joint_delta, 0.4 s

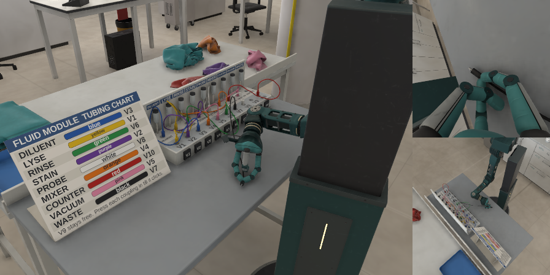R joints -77 5 77 76 -110 78, -46 283 893, -64 -9 -77, 76 12 -64, 14, tips 0 30 106, 7 4 148, -7 4 148. Torso joints 795. Base. Camera -898 16 1625, 76 36 -54, 43 -90 0

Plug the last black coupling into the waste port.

R500491554516491549486t500500500i490495494m510495494 B500500500
